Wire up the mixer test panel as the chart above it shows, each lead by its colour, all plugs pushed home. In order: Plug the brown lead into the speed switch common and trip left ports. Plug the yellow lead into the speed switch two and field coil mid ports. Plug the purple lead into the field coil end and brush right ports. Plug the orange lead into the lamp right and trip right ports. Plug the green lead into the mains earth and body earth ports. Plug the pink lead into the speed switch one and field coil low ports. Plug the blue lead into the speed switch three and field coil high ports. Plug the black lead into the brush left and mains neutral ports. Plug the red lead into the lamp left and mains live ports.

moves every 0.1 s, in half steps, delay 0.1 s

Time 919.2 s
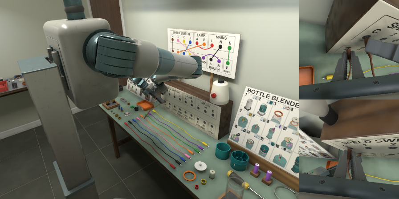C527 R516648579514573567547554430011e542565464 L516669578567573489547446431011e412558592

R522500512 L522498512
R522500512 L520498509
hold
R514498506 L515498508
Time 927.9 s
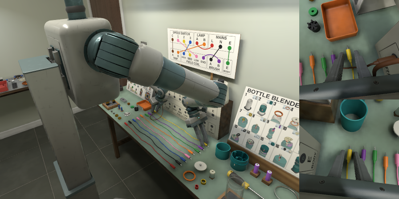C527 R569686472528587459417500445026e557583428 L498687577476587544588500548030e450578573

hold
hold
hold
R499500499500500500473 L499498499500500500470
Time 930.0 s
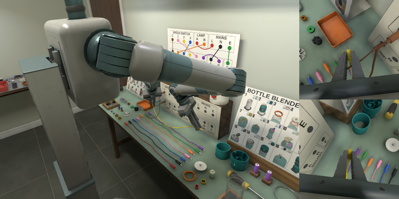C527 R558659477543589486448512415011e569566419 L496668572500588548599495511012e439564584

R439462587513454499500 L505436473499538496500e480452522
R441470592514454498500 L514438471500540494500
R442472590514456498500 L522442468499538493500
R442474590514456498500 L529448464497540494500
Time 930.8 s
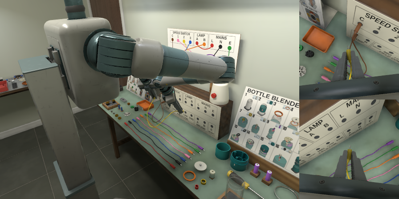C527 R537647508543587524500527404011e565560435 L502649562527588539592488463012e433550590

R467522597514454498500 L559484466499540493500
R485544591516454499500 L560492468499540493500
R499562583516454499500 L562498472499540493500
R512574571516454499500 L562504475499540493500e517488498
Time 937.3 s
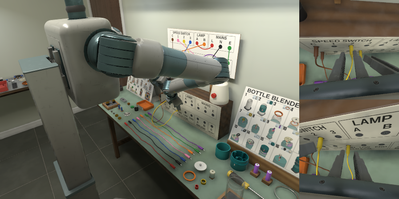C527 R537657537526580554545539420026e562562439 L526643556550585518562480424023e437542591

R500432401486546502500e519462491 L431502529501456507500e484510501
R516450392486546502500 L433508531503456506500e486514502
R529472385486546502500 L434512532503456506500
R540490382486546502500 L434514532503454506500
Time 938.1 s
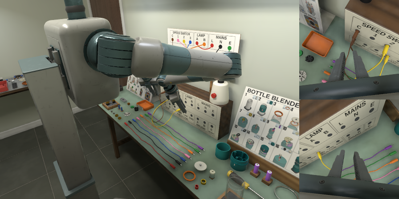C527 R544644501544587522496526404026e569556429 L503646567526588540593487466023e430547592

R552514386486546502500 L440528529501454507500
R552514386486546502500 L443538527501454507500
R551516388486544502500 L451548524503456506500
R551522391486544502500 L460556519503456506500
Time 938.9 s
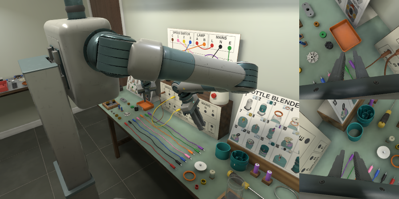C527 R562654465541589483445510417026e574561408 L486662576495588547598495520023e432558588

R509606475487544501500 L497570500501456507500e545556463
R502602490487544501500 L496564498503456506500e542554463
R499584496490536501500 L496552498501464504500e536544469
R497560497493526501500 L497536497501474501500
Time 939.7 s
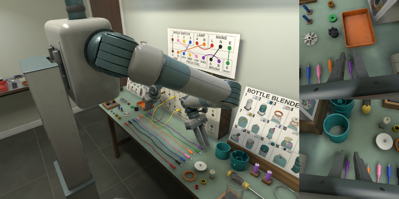C527 R565680459528586458417500444026e564578415 L485680576472586542583500556023e443572580

L499498499
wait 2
R499498499
R499498501
hold
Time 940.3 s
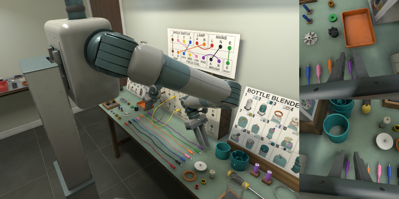C527 R565680458528587459417500444026e564578415 L485680576472586542583500556023e442572580

hold
hold
R497506500 L500504494
R494514503 L502512490
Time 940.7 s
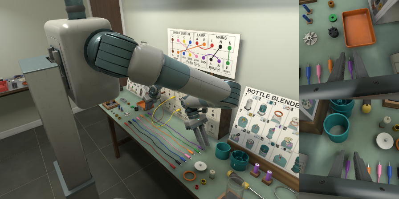C527 R565680459528587459417500444026e564578416 L485680576472586542583500556023e442572580

R490524510 L506524483
R485528517 L511528479
R481526523 L514526474
R478520526 L518518469
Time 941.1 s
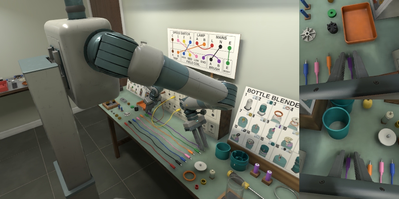C527 R563684461528587459417500444026e562580418 L486684574472586541583500556023e444575578

R481510523 L515510472
R485504517 L512504481
L506500489
hold
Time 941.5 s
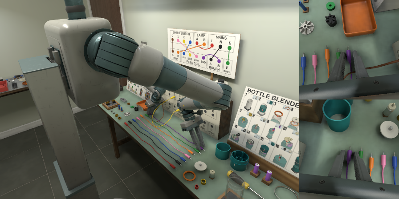C527 R560686465528587459417500444026e559583422 L489687570472586542583500556022e447578574

R499500499
hold
hold
R499498499500500500473 L499498499500500500477
hold
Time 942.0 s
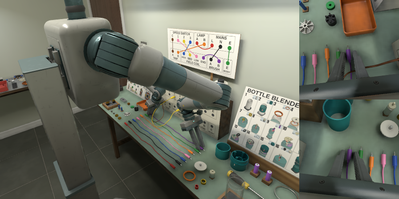C527 R560686465528587459417500444026e559583423 L489687569472586542583500556023e448578574

hold
hold
L497496497
R499492499500498500500 L497488497
R499486499501494499500 L499476496500504500500
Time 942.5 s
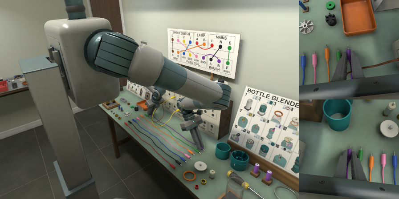C527 R560686465528587459417500444011e559583423 L489687569472586541583500556012e448578574

R496470498504484499500 L499452493499516496500e495466521
R494456500509472497500 L499430487499528493500
R490442501511462498500 L499408482497538491500
R489434500513458499500 L504396475497542491500
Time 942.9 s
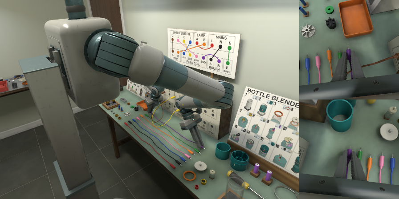C527 R560682466532587463422502437011e561580421 L489680569477587543587499549012e446573578

R489430502513456499500 L514394465497544491500e486436532
R491428503513456499500 L525402454500544492500
R493430504511456498500 L543416440500544492500
R494428505511456498500 L554434429499544493500
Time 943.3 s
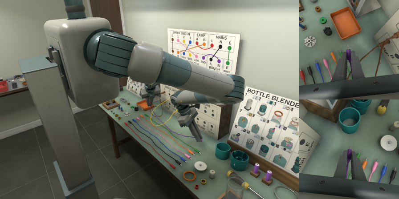C527 R558671466541589480442509419011e568572414 L492662563494589546597493525012e442562584

R493430510511456498500 L566450421497546491500e546478487
R495430513513456499500 L572462416499546490500e554484482
R498432521514456498500e525438468 L572470413498546489500e556488478
R503436527514456498500 L572474413498544489500e554490476
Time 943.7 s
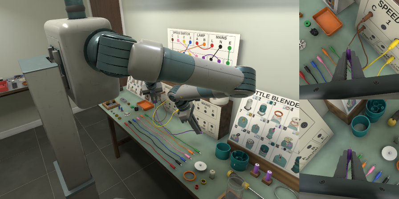C527 R557659468545589499465516408011e573562408 L502653551511589544599488497012e448558583

R507446537514456498500 L573474414498546489500e553488475
R511460547513454499500 L573476414499546490500e550492475
R515486554511454498500 L575476416499546490500e549492473
R518510557513454496500 L578480416496544490500e546490473
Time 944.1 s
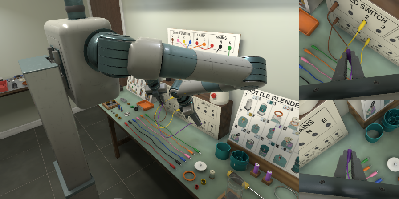C527 R558649474544588518491524403011e577553403 L515648536529588538594482471012e458556578

R517532553514456498500 L580492422496544490500e543492473
R516542549514456498500 L584510429496546490500e539496474
R514550544516454499500e494538459 L585534445498546489500e528510477
R513554540514454498500e487556446 L582554461498546489500e516520482
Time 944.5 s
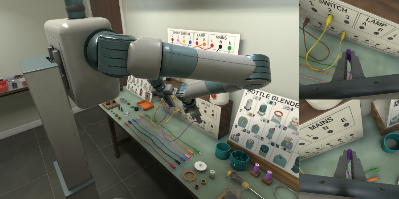C527 R562653484538585536518531407011e577552400 L530647522542586527582477447012e466555573

R513554537514454498500e482572437 L573572481498546489500e500528489
R513552537514458498500e476576440 L565578493496544490500e495532491
R512546533513466499500e477566458 L552576503497536491500e495534491
R509538527510476499500e482550478 L541564505497524494500e499530487
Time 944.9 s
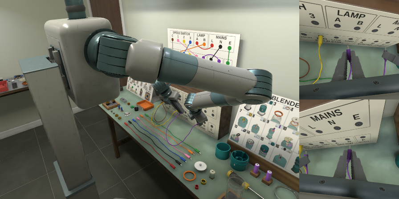C527 R564662491527581551543538418011e575562390 L544658517553584513563472428012e468559570

R507526519e486534494 L527546505499512496500e503526486
R502518511e489526500 L518528505
Re494516503 L507514502
hold
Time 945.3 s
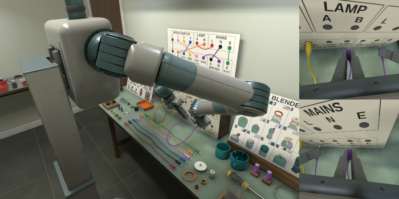C527 R566668495521579557551541424011e572569387 L550667518556582507554469421012e468563568

hold
hold
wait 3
R497498500
R496498501
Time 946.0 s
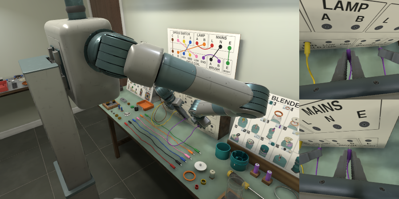C527 R566669495522579557551541424011e572570387 L550668518556582507554469422012e469564568

hold
L499498501
hold
hold
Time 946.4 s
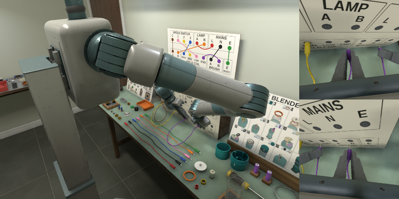C527 R566669496522579557551541424011e572570387 L551668518556582507554469422012e469564568

L497498500
R500498500 L499498501
R503498503 L503498503
R507496507 L505500506
R508496509 L508500506
R510496510 L510500507
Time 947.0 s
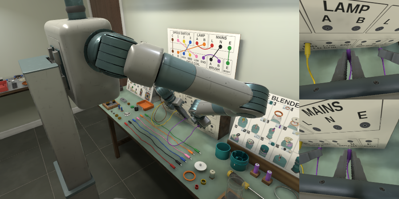C527 R567669496522579557551541424011e572570388 L551669519556582507554469422012e469564568

R508498509 L510498507
R508498509 L510496507
R508498506 L507498507
R510498507 L507498507
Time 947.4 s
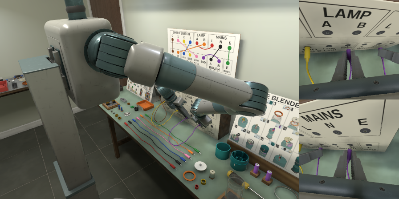C527 R569668498522579557551541424011e572570389 L553669520556582507554469422012e469564568

R510498507 L508498509
R511498509 L510498510
R514498509 L514498512
R514498509 L512498510e509494495
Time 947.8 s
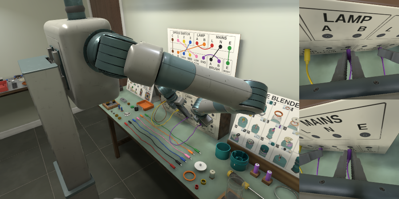C527 R570668499521579557551541424011e572569391 L555669521556582506554469422012e470563567

R515498510 L514498512e509494495
R517498512 L517498515e509494495
R521498513 L521500516e507496496
R518498513
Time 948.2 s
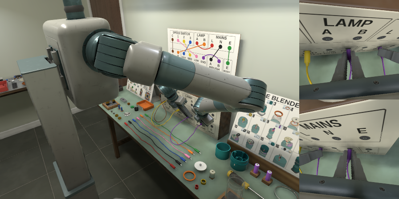C527 R571668499521579557551541424011e572568392 L556669521556583506554469422012e471562567

L515498513
R514498509 L512498510
R508498506 L508498509
R506498503 L505498506
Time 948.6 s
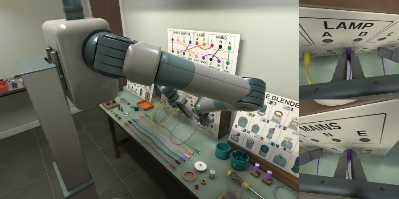C527 R572668500520580557551541424011e573567393 L556669522555583505554469421012e471562567

R501498501 L500498503
R499498499 L497498500
R497498497
L497498500501500499500
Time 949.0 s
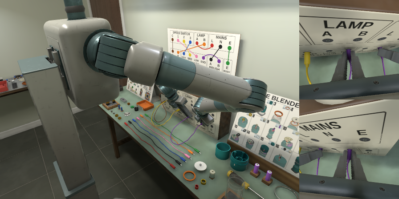C527 R572668500521579557551541424011e573568392 L556669522556583506554469421012e471562567

hold
hold
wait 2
R497498500500500500515 L497498500500500500515
hold
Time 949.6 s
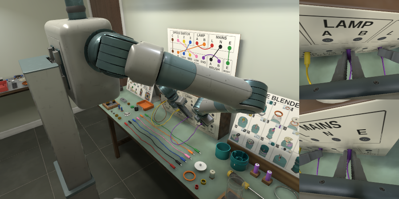C527 R572668500521579558551541425011e572569391 L556669522556582506553469421012e470563567

hold
L497498500
R497496497 L494494500
R496490493 L489486500
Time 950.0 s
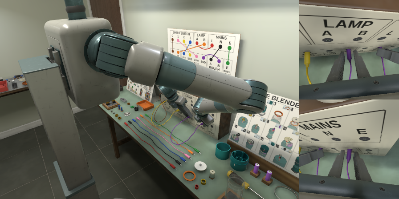C527 R571668500521579557551541424026e572569391 L556669522556583506553469421027e470562567

R492480486499502499500 L477468499500498500500
R489466477497506500500 L463446496500492500500e491468520
R484452468496516501500 L448426494501484501500
R481440460493528501500 L432410495503472506500
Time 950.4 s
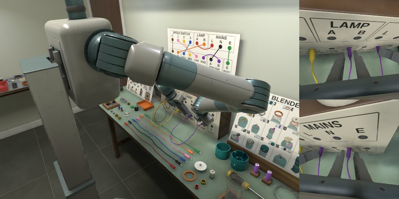C527 R571665497523580556550540423026e573567389 L552663522556583508556469423027e469560570

R480436453490536501500 L419406502503464509500e492454521
R477434450487542501500 L408412513501458510500e489458521
R478436447486544502500e508480512 L397432531501456510500e478468523
R473442443486546502500e505484517 L391458548502454511500e467488529
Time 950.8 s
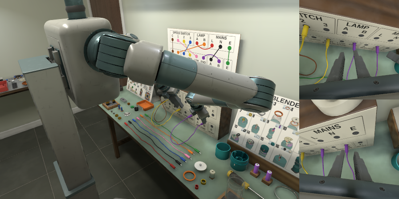C527 R567654489533583546531536412026e574564386 L538647522549585519572473436027e466552574

R471450440486546502500 L389480563502454511500e457494530
R467462432486546502500 L389498572502454511500e448506530
R463476428486544502500 L390506576504454510500e444508531
R460488425486544502500 L392512577504454510500e438514531
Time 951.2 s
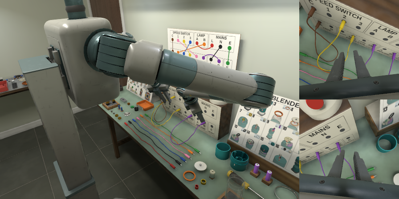C527 R563646478541586529505529404026e575562388 L519644533537587532588478458027e459551579

R460502425486546502500 L393514576502456511500e437510529
R461512427484546501500 L393514576502456511500e434508529
R460526428484546501500 L393512576502456511500e430508528
R461536432486544502500 L393512576502454511500e413524527
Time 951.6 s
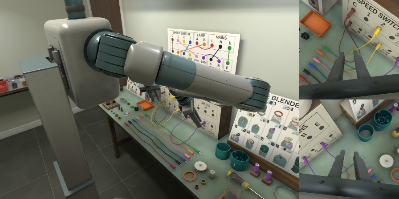C527 R556646465545589510479521405026e573567390 L501646546522589541597484482027e447552585

R465546440486546502500e486532532 L393514576502454511500
R470556448486546502500e492514546 L393518576504454510500
R477566458486544502500e491510555 L399530573504456510500
R484574468486544502500e483526546 L407550568504456510500
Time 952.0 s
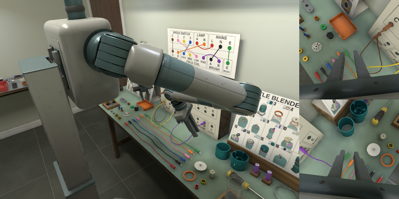C527 R550655455544589490453513412026e570573395 L482649560504589546599490509027e432556589

R488578478486544502500 L423576553501456510500
R493580487486546502500 L448598535503456509500
R497578494489544502500 L470610517503456509500
R500574497489544502500 L487608507504458510500
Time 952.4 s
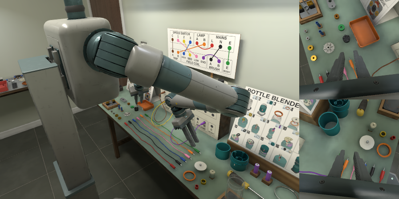C527 R549669452537588471431505428026e566579403 L470663569487588545593496535027e424561589

R499560499490538501500 L497592500503462509500e525580460
R497542497493526501500 L497566497501472507500
R497524497497516500500 L496540496500484503500
L497516497
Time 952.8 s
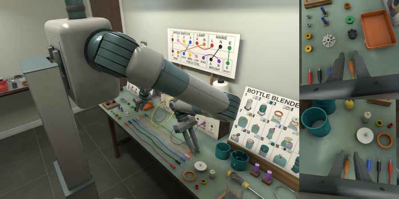C527 R549679452529586458418500443026e561587408 L469679570472586542584501555027e429574583

hold
hold
hold
hold
hold
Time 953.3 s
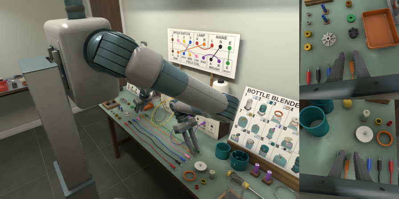C527 R549680452528586458416500445026e560588408 L469680570472586541583500556027e429576582

R503500497 L501498499
hold
hold
L500498497
R499498499
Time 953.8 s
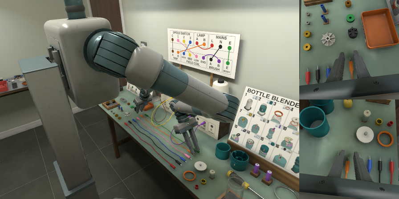C527 R549680452528586458416500445026e560587408 L469680570472587541583500556027e429576582

hold
L500498497
R497504500 L500504494
R494512503 L503512492
R490524510 L508522485
R485528517500498500500 L513526479e516530479
R482526522 L516524474e512540475
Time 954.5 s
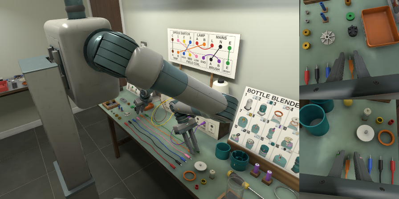C527 R548682452528586458416500445026e559589409 L470682569472587541583500556027e430578581

R479520528 L516520471e512538475
R482512525 L515512472
R485506519 L511506479
L507500487
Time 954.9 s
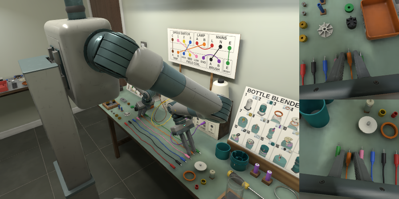C527 R545686457528586458417500444026e556592414 L473686564472586541583501556027e432584577

hold
hold
hold
hold
